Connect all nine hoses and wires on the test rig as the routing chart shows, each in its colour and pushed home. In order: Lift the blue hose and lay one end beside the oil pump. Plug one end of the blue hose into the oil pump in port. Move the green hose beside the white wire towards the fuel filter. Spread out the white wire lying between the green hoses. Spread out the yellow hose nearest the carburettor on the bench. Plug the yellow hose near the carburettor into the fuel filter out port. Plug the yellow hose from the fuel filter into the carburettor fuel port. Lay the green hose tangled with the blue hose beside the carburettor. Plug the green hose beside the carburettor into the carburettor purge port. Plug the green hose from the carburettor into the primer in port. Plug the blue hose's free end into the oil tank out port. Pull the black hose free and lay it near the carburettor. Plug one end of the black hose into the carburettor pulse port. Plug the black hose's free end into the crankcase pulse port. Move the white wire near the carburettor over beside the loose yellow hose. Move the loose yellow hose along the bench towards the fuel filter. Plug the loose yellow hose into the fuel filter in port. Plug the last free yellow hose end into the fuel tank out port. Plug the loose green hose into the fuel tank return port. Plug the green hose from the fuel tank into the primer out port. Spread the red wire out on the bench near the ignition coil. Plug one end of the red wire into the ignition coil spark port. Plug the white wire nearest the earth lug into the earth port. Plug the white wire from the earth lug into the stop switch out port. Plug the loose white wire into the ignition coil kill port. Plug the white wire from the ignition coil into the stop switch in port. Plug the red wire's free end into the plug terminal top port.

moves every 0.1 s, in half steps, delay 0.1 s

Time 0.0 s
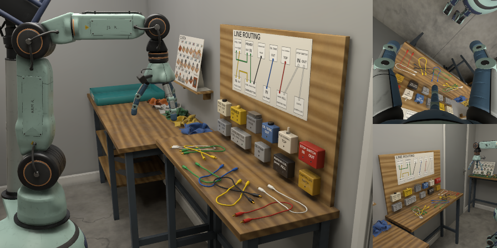C518 R477582541500600500449500586142t500418647i571541647m429541647e391526533

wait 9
R499502502t500501500i499500500m501500500
R498514510500496500500t500512500i490494500m510494500
R494530519500492500500
R488550532500486500500t500511499i491495499m509495499
R484570541500480500500t500507499i491495499m509495499
R483588549500478500500t500506500i490495500m510495500
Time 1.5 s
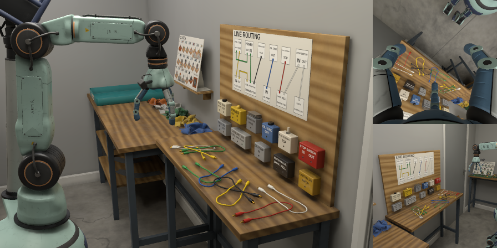C518 R476588546500600500444500583124t500430647i561535647m439535647e390526533

R482596555500476500500t500505500i490494500m510494500
R481602557502476501500t500506500i489494500m511494500
R480602555503476499500t500507500i490494500m510494500
R479590552503476499500t500508500i490494500m510494500
R481572548501478498500t500508500i490494496m510494496
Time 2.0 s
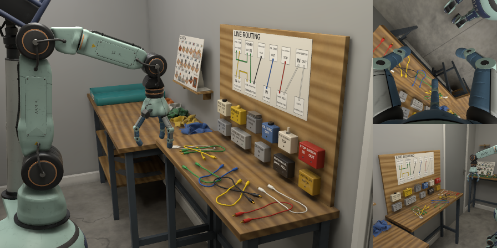C518 R471614560500600499427500568094t500440646i546527647m454527647e393526532

R485550539500484500500t500509500i490494493m510494493
R488528527502488501500t500509500i489494488m511494488
R494512515t500510499i489494490m511494490
R498504505t500512493i490494493m510494493
Rt500512490i491494497m509494497
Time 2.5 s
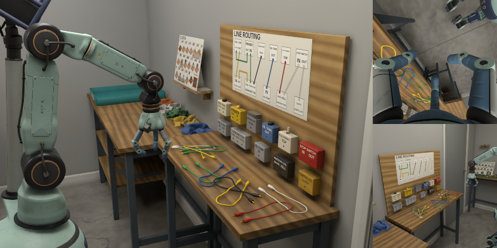C518 R467627569500600500418500557060t500454646i529517636m471517636e397527534

Rt500512488i494496499m506496499
Rt500511492i495497499m505497499
Rt500508496i496498500m504498500
Rt500506499 B502500499
Rt500505500 B510501497
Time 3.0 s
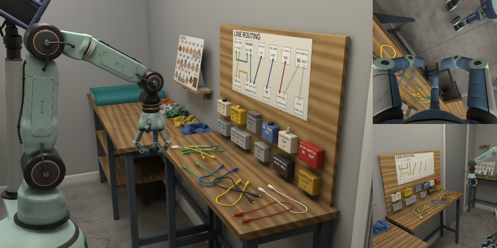C518 R467627569500600500418500557032t500472633i519511633m481511633e397527534

Rt500505500 B522502493
Rt500503499i498499499m502499499 B534503488
Rt500505498i495497497m505497497 B544504484
Rt500502500i501500500m499500500 B553504481
Ri502501501m498501501 B559504480
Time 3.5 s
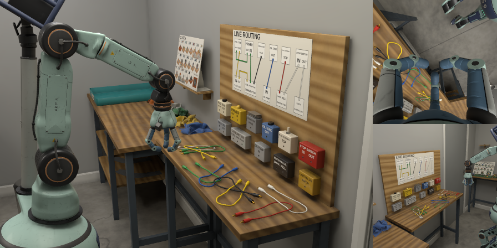C518 R479626575500600500420500560023t500479632i516509632m484509632e408527542

B563504478
B565505477
R500500500 B564505477
B561505479
B556504480
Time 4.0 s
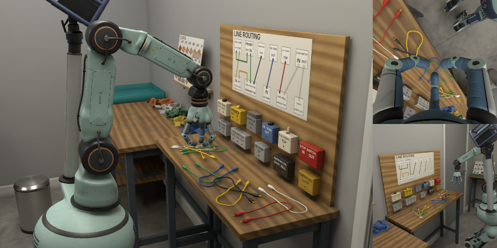C518 R508627585500600500425500566025t500480633i518510633m482510633e437527559

B548503483
B539503486
B528503490
B517502494
hold
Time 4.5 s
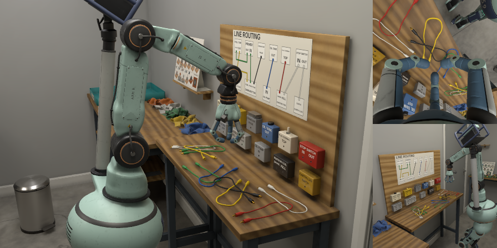C518 R535627593499600500429500571025t500480633i518510633m482510633e459527570

hold
hold
hold
hold
hold
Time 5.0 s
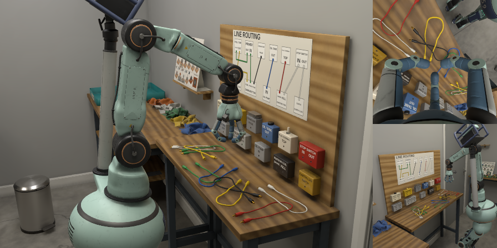C518 R535626593500600500430500571025t500480633i518510633m482510633e460527571

hold
R498506518500498500500t500498500i502501500m498501500
R498514543t500496500i503502500m497502500
R497528571500496500500
R496540596500492500500
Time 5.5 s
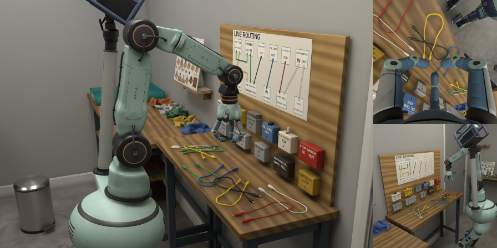C518 R535628597500600500429500570028t500478633i519511633m481511633e462527571

R494550610500490500500
R493558616502492500500
R494566620502492499500
R494568620502492499500
R495566622504490501500
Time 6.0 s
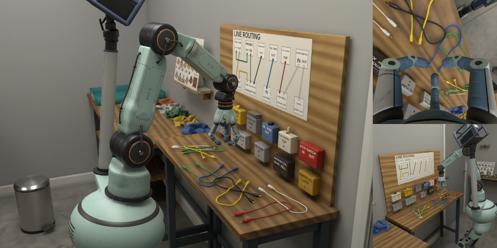C518 R534640623500600499424500565032t500476633i521512633m479512633e476532583

R498562621504490501500
R496554612502492499500
R495542599502494499500
R494528575502494499500
R497516549
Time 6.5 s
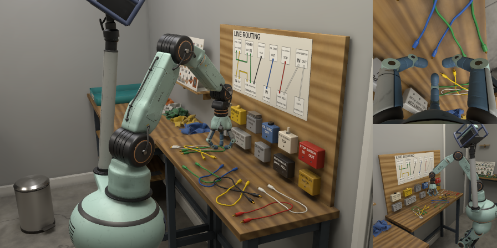C518 R533656655500600499419501559032t500476633i521512633m479512633e488543603

R498506524502498500500
hold
hold
R500500500
hold
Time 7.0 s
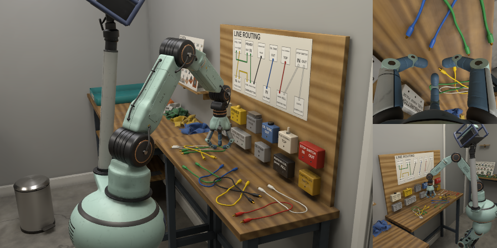C518 R532659664500600500418500557032t500476633i521512633m479512633e489546608

hold
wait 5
R501512496500498500500
R502526490500496500500
R502544482500494500500
R502556476500492500500
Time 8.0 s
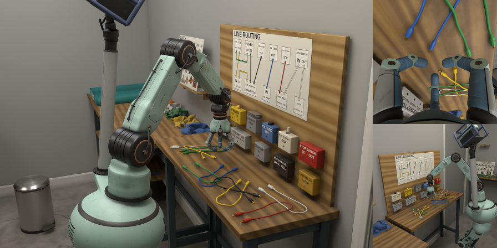C518 R532663663500600500417500555032t500476633i521512633m479512633e490547608

R503558478500492500500
R502556482500494500500
R500548490500496500500
R499536496
R500526500
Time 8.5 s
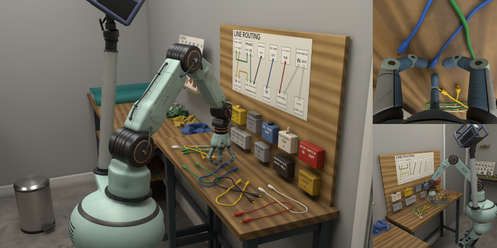C518 R533678658500600500414500550032t500476633i521512633m479512633e495552611

R500522500
R500512500
hold
hold
R500500500t500507500i494497500m505497500
Rt500502499i498499499m502499499
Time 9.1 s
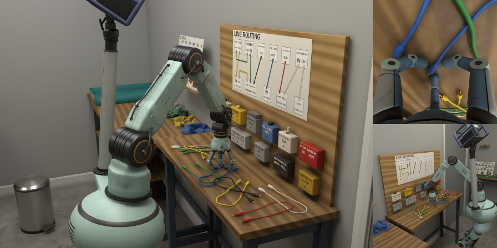C518 R533681658500600500414500550032t500476633i521512633m479512633e497554613

Rt500505498i495497497m505497497
Rt500504500i495497500m505497500
Rt500503501i497498501m503498501
Rt500503501i497498501m503498501
Rt500498500i496498500m499500500
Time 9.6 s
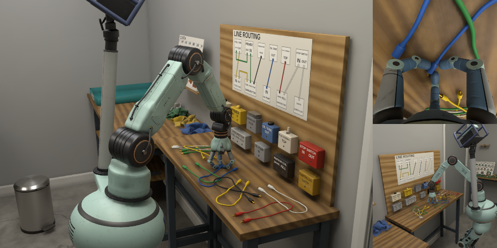C518 R533681658500600500414500550018t500483632i515508632m485509632e497554613

Rt500502498i496498497m504498497
Rt500505496i493496494m508495494
Rt500508496i493495494m510495494
Rt500505497i496497497m505497497
Rt500505498i496496498m502497500
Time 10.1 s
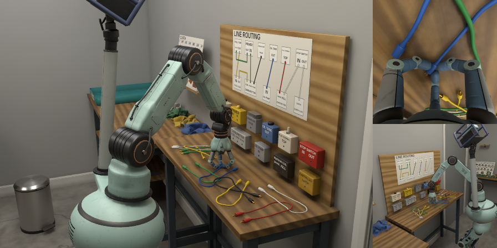C518 R533681658500600500414500550011t500484631i511507630m490507629e497554613

Rm500496500
Ri496495497
Rm500495499
R500498500
R500486500
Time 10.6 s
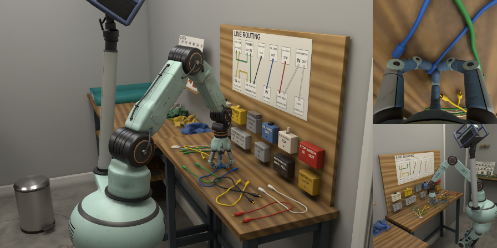C518 R533681658500600500414500550010t500484631i510507631m491507630e497554613

R502474499500502500500t500505497i498495497
R501462496
R501456494500504500500
R500444492500508500500
R501434488500510500500i498494497m499496499
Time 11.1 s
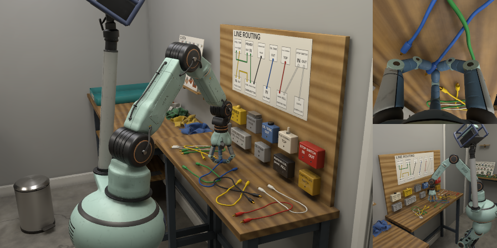C518 R533675657500600500414500551010t500484631i510507631m491507630e494550609

R504426484500510500500
R504422482500512500500
R504420482500512502500t500506496i496494495m501495498
R504422482498512501500t500507496i495497495m504494496
R505422481498512500500i494500496m505492495
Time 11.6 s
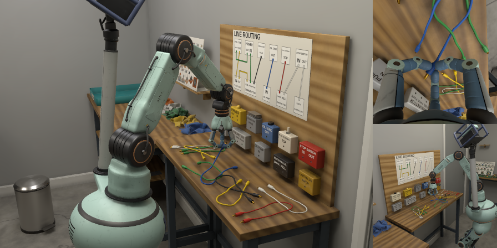C518 R534654653500600501420500561009t500485631i509502629m489507631e487541599

R504426476500512500500i496501498
R504426474500514502500t500508496i496500499m507491494
R504428474500514502500i498499500
R508426473500512500500
R509424471498512500500
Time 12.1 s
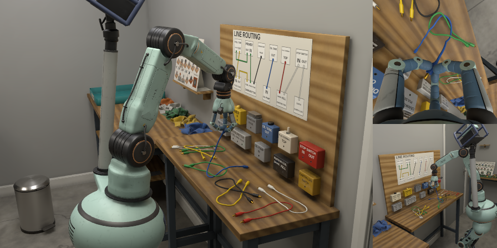C518 R535635647500600501428500569006t500485632i504502626m488507632e479534590

R509424471498512501500
R507426473500512502500
R508426473500512500500
R506428475498512500500i500498500m508491493
R504426476498510500500
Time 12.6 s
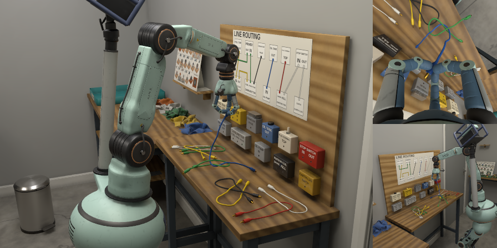C518 R537614640500600501436499577006t500485632i504502627m488507632e473531582

R503424478500510500500
R503422480500510502500
R504424482500508502500
R505424487500508500500
R507424487498508500500
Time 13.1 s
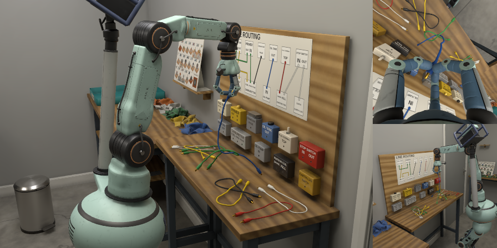C518 R538593634500600501444500583006t500485633i505501627m489507632e470529579

R505428489498506501500
R504434491500504502500
R504450493500504500500
R503468495
R501484496
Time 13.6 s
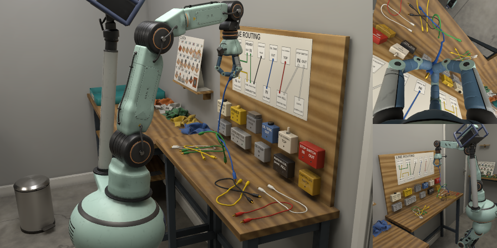C518 R539573630500600500449500586006t500485633i505501627m489507632e471530579

hold
hold
Rt500508494i500499501m506490493
hold
hold
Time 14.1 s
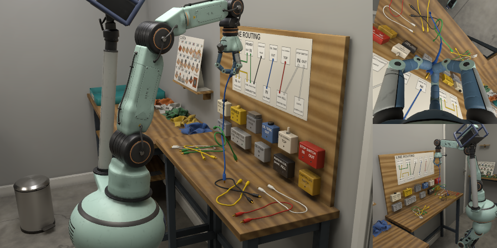C518 R539571630500600500449500586006t500485633i505501627m489507632e472530579

hold
hold
hold
hold
hold
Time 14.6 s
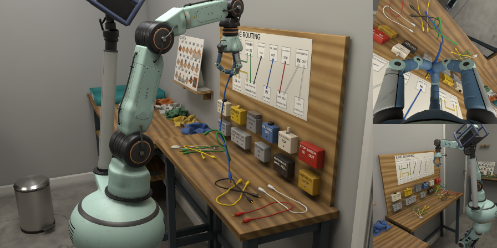C518 R539571630500600500449500586007t500485633i506500628m489507632e472530579

hold
hold
hold
hold
hold
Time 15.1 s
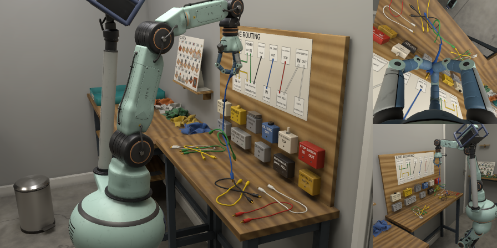C518 R539571630500600500449500586007t500485633i506500628m489507632e472530579

hold
hold
hold
hold
hold
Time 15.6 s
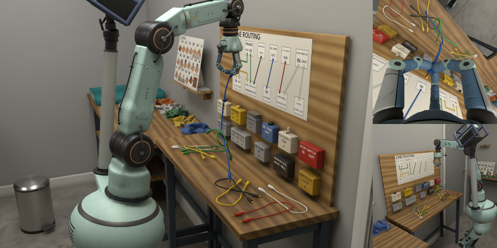C518 R539571630500600500449500586007t500485633i506500628m489507632e472530579

Ri499499498
hold
hold
hold
hold
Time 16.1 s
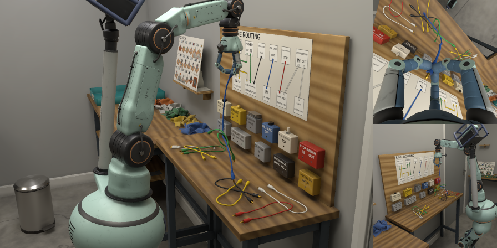C518 R539571630500600500449500586007t500485633i506500627m489507632e472530579

hold
hold
hold
hold
hold
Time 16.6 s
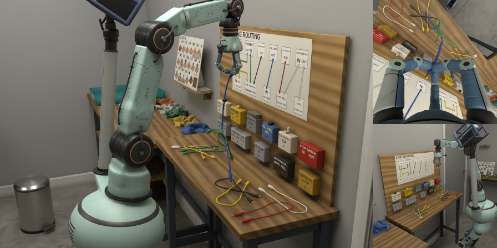C518 R539571630500600500449500586006t500485633i506500627m489507632e472530579

hold
Rt500508495i500500501
hold
hold
hold
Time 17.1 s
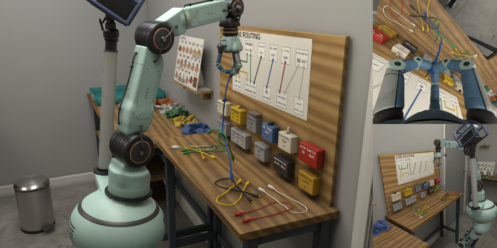C518 R539571630500600500449500586007t500485633i506500627m489507632e472530579

hold
hold
hold
Rt500508494i499499499
hold
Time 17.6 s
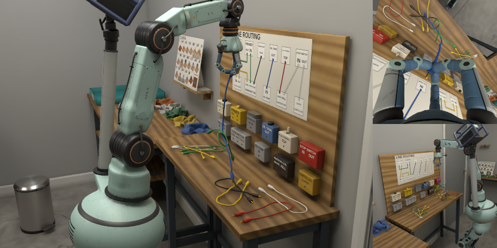C518 R539571630500600500449500586007t500485633i506500628m489507632e472530579

hold
hold
hold
hold
hold
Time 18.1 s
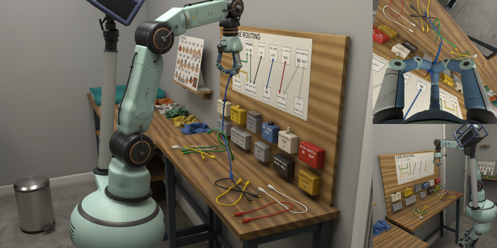C518 R539571630500600500449500586007t500485633i506500628m489507632e472530579

hold
hold
hold
hold
hold
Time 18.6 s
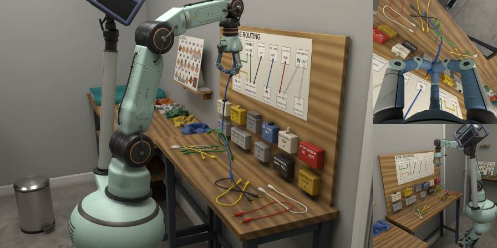C518 R539571630500600500449500586007t500485633i506500628m489507632e472530579

hold
hold
hold
hold
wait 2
R493502513502500499500
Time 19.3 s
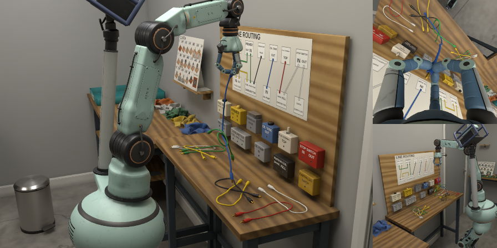C518 R539571630500600500449500586007t500485633i506500628m489506632e472530579

R484502525503500495500t500509494i498499499m507490492
R473502535504500491500
R468504540507500489500m507489492
R465504543509500490500
R465504545507500487500
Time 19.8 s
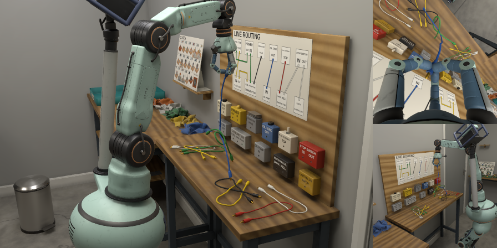C518 R535572637506600503449500586007t500485633i506500627m489506632e468529578

R466502545507500487500
R466502545509500490500
R466504545509500490500
R466504545507500489500
R471504536506500491500
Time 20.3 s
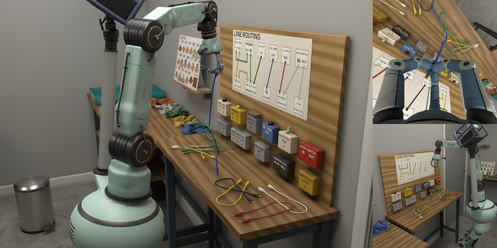C518 R526573650518598510450500586007t500485633i506500627m489506632e463527575

R479490526506500493500
R490420514
R497374505
R500478502
R500590500
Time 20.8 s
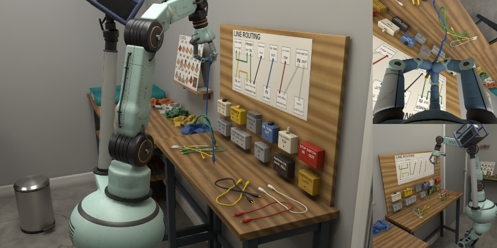C518 R521559656523596513450500586007t500485633i506500627m488506632e464528578

R499526496
R499416496
R503480497
R507582498
R503516497
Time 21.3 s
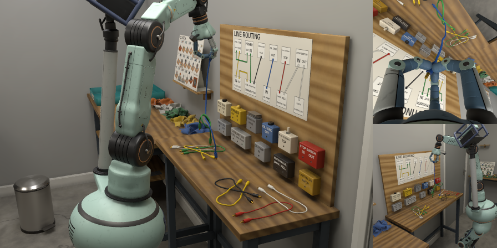C518 R521561656523596514450500586007t500485633i506500627m488506632e464528577

R499410498
R496478499
R498598500
R497596495
R497534497
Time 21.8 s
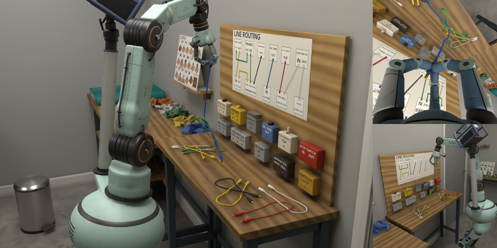C518 R521569655523597513450500586006t500485633i506500627m488506632e463527575

R498504500
hold
hold
hold
hold
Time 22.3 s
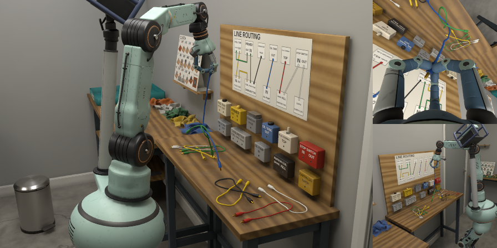C518 R521573655523596513450500586007t500485633i506500627m488506632e462527573

hold
hold
hold
hold
hold
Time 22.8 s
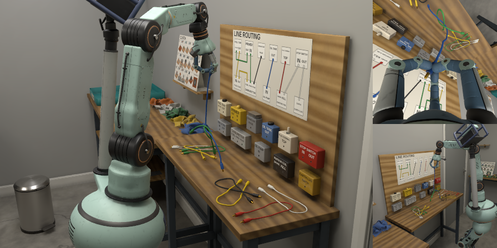C518 R521573655523597513450500586007t500485633i506500627m488506632e462527574

hold
hold
hold
hold
hold
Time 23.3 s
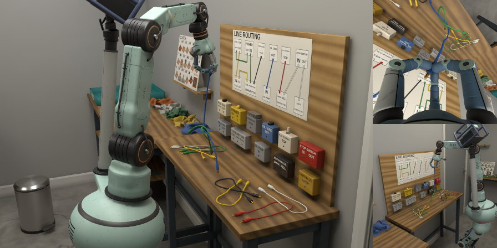C518 R521573655523597513450500586007t500485633i506500627m488506632e462527574

Rt500508495i500499500m508490491
hold
hold
Rt500509494
hold
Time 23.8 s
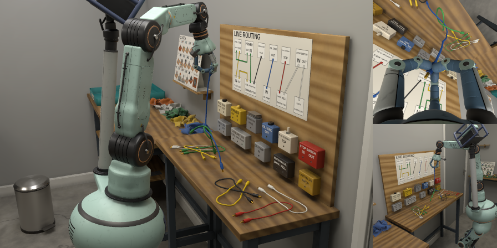C518 R521573655523597513450500586007t500485633i506499627m488506632e462527574

hold
hold
hold
hold
hold
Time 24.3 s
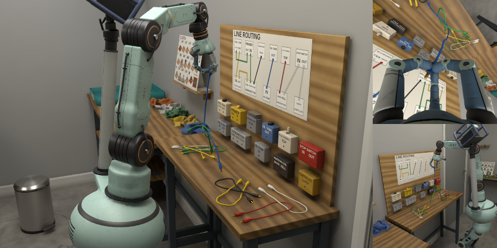C518 R521573655523597513450500586007t500485633i506499627m488506632e462527574

hold
hold
hold
hold
hold
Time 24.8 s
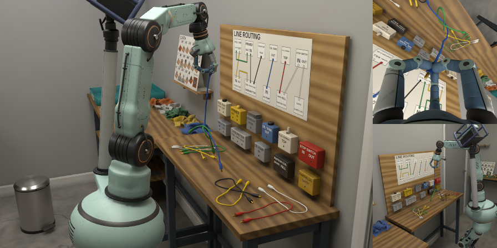C518 R521573655523597513450500586007t500485633i506499627m488506632e462527574

hold
hold
hold
hold
hold
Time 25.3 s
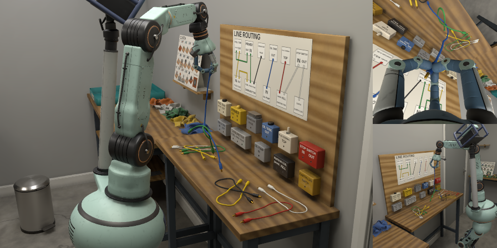C518 R521573655523597513450500586007t500485633i506499627m488506632e462527574

R504510499497490505500
R509522498493480511500
R515538499488470514500
R516554500486462517500
R516562500486464517500t500508495i500500501
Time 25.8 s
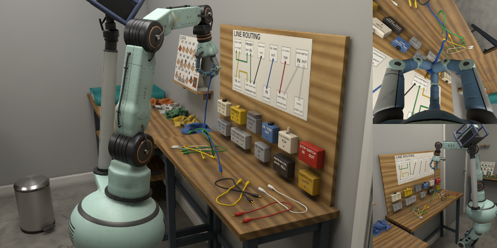C518 R522578655514598511438500579007t500485633i506499627m488506632e464528577

R514566501487468513500
R512566503487476509500
R510566502490482506500
R505568503495488503500
R503566505498494501500
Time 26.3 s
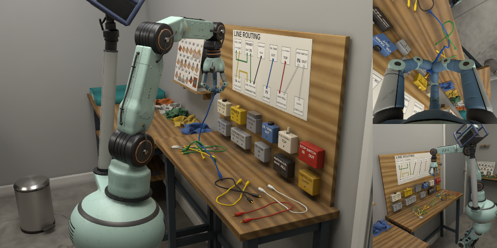C518 R526594655502600502420500561007t500485633i506500628m488506632e472531586

R504566507
R506566508500502500500
R508564508500504500500i500499499m508491492
R510566509500504500500
R514564510500506500500
